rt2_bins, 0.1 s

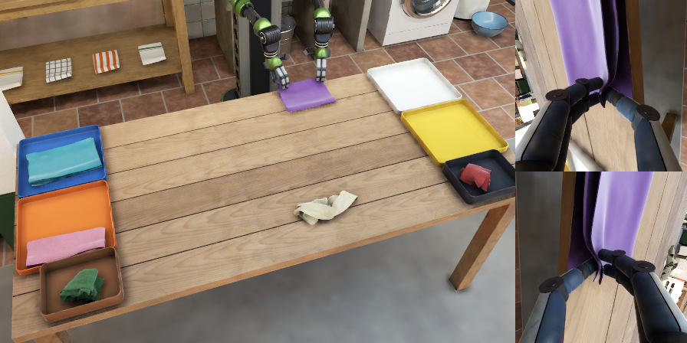R 552 -91 38, 65 23 -72, 68 24 69, 0, tips 0 -10 145, 12 5 147, -12 8 146. L 552 88 38, 65 -24 -72, -68 25 -69, 0, tips 0 9 146, 12 -6 147, -12 -5 147. Base. Camera 2173 -738 1393, -64 21 -74, 31 95 0

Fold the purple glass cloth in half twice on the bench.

0 128 128 128 128 128 128 255 128 128 128 128 128 128 128 128 128 128 128 128 128 129 128 255 128 128 128 128 128 128 128 128 128 128 128 128
